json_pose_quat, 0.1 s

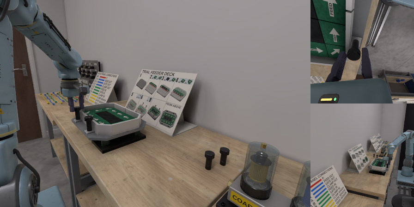R 287 318 119, -1 -1 -100, -91 -41 1, 37. Base. Camera 124 -380 315, 64 73 -26, 75 -66 2
{"arm": {"position": [0.287, 0.318, 0.119], "rotation": [0.006, 0.839, -0.544, 0.001], "gripper": 0.037}, "base": [0.000, 0.000, 0.000]}

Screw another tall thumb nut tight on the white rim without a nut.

{"arm": {"position": [0.291, 0.312, 0.119], "rotation": [0.008, 0.934, -0.356, -0.002]}}
